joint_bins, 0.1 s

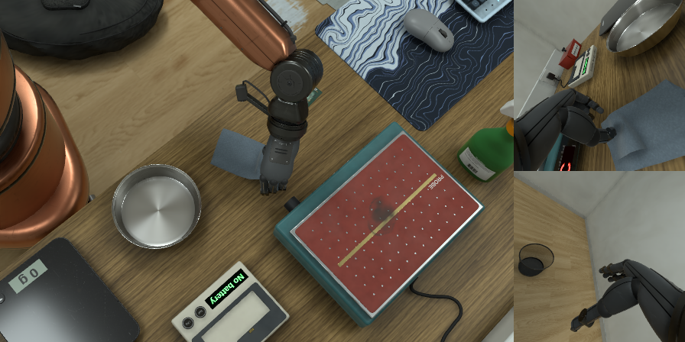R joints -28 39 -3 102 -73 30 83, 537 16 993, 0 0 -100, 100 0 0, 81, tips 13 -10 103, 18 89 104, 3 90 105, -11 90 102. L joints 113 79 83 60 -53 58 -75, 191 701 774, 0 1 -100, -99 13 0, 19, tips 13 -18 104, 13 -61 105, 5 -37 62, -8 -34 55. Torso joints 112. Camera 558 632 1775, -35 4 -93, -4 100 6

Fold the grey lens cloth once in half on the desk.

128 128 128 128 128 128 128 255 128 128 128 128 128 128 128 128 128 128 128 128 132 124 126 137 127 120 140 58 128 128 128 128 128 128 128 128 128 128 128 128 128
